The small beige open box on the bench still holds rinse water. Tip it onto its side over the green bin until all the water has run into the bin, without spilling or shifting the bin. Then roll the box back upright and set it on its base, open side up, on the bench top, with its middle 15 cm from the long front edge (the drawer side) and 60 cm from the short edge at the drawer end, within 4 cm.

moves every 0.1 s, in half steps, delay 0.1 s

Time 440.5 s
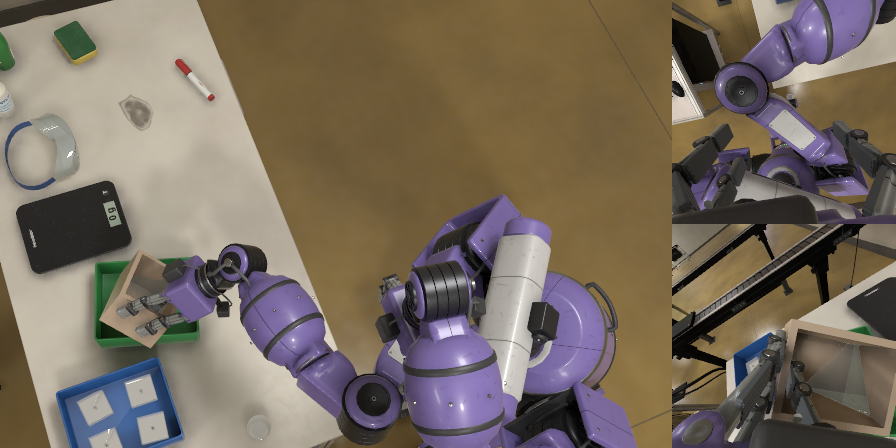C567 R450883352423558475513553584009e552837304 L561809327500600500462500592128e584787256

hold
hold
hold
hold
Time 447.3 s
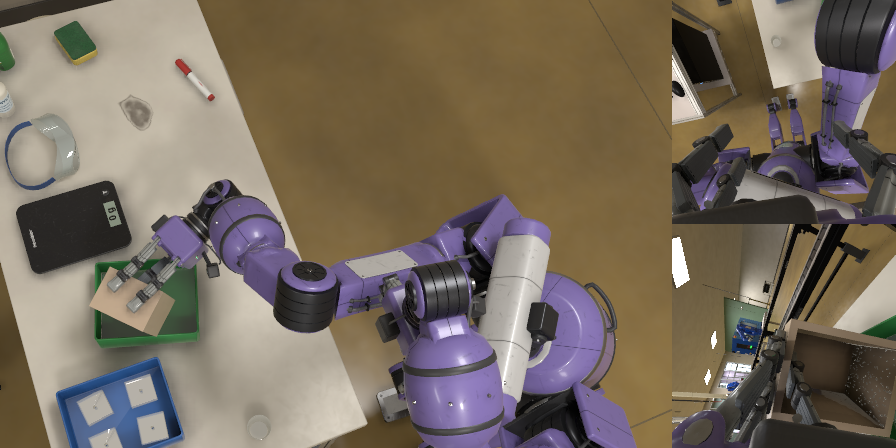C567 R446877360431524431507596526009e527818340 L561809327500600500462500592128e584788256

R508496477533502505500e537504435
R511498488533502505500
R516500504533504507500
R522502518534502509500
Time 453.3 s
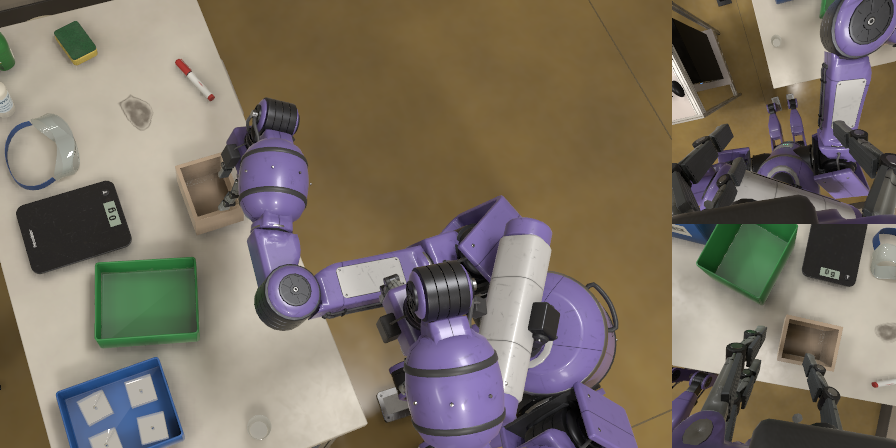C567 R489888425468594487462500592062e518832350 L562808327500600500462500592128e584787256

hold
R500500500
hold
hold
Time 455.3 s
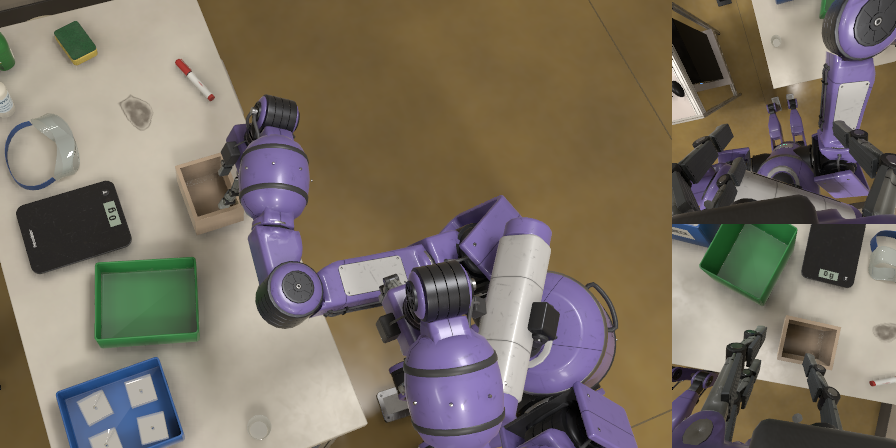C567 R489887425468594487462500592062e518831350 L562809327500600500462500592128e584787256

hold
hold
hold
hold
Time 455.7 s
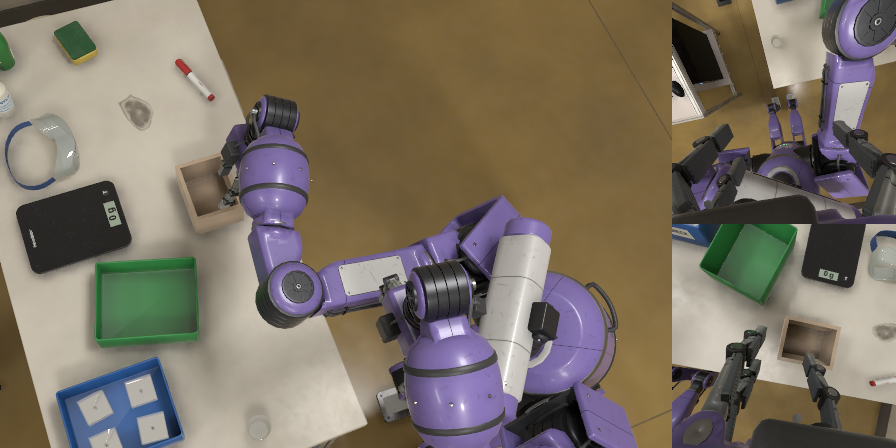C567 R489887425468594487462500592062e518831350 L562809327500600500462500592128e584787256

done
